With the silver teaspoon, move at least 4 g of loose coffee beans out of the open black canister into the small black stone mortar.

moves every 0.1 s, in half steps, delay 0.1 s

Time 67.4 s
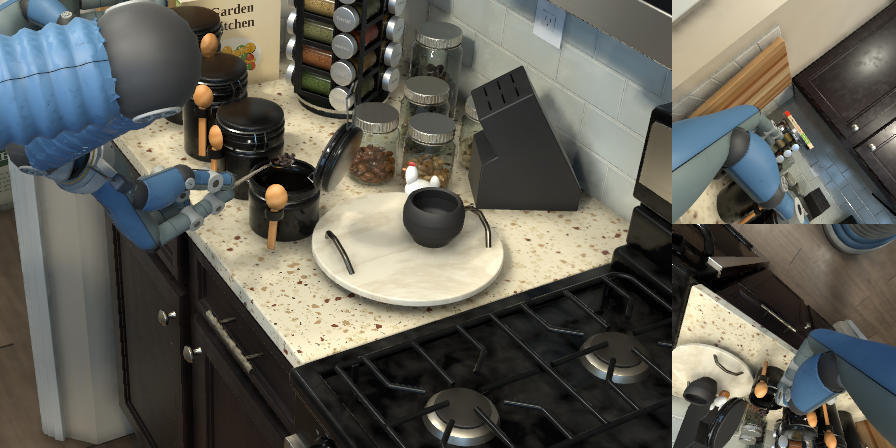C534 R464718596579506562486599508000t527563698i530585700m511572601r481569590e456613484 L425682665598502478478509403154t526517696i537333699m507332700r478331694e304603682

R519460411500516497500
R543464412500516497500
R561470418501516498500
R581480435500512500500
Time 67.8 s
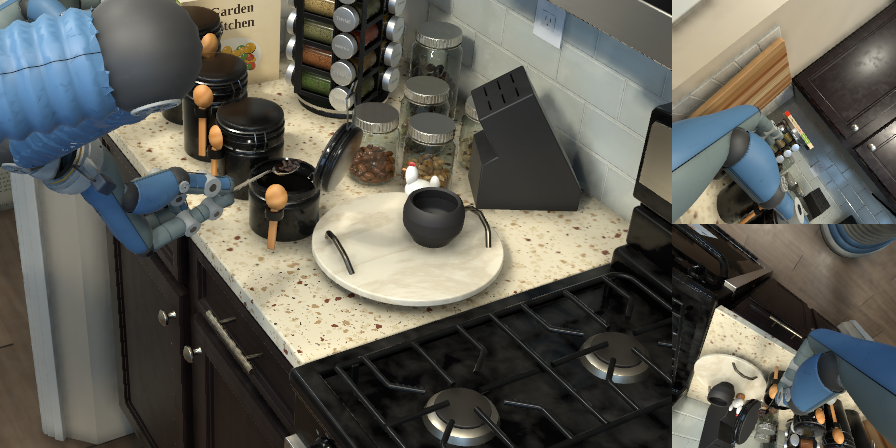C534 R468712582583506556487599509000t527563698i530585700m511572601r481569590e458609474 L425682665598501478478509403154t526517696i537333699m507332700r478331694e304603682

R596490458
R610502487497502500500
R621512512497500500500e505500476
R627518529498496503500e502504494
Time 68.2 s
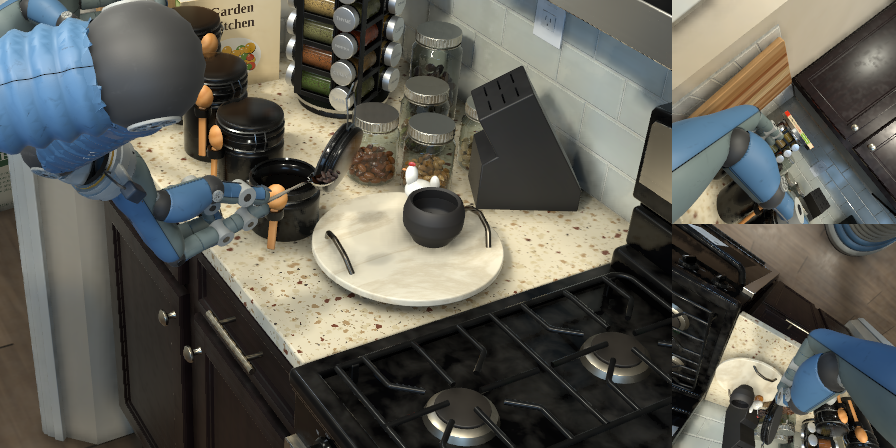C534 R484711576585506553487599509000t527563698i530585700m511572601r481569590e459608465 L425682665598502478478509403154t526517696i537333699m507332700r478331694e304603682

R631522537498494503500e501506506
R630522538497492505500
R627520536494490505500
R612512533485490507500
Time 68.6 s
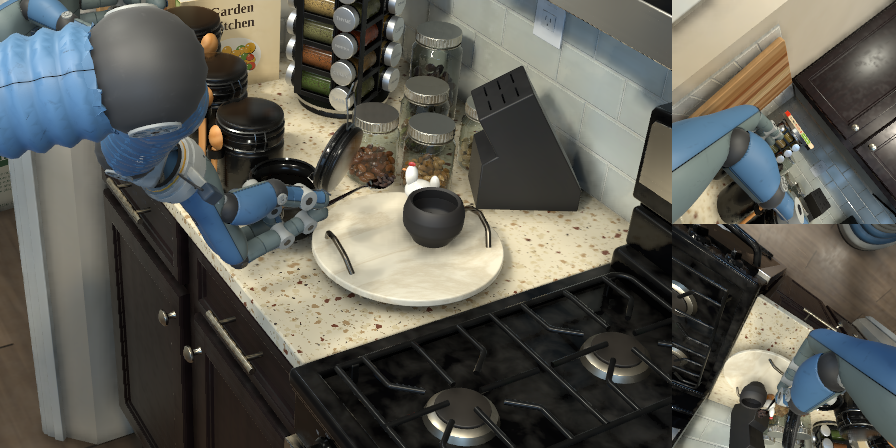C534 R505715583583508554486599507000t527563698i530585700m511572601r481569590e459608466 L425682666598502478478509403154t526517696i537333699m507332700r478331694e304603682

R592502526474490509500
R563488518464492509500
R540474513460494508500e451420607
R523468509455496508500e454440600
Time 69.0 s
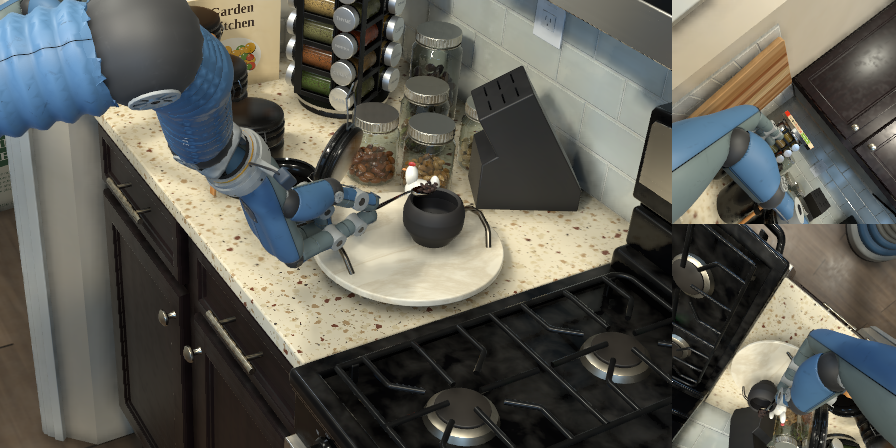C534 R519717587580519557482598492000t527563698i530585700m511572601r481569590e455599477 L425682665598502478478509403154t526517696i537333699m507332700r478331694e304603682

R517464507450494509500e460464591
R514466505443492508500e465486588
R511466505437488506500e468506590
R510464507430484502500e469524596
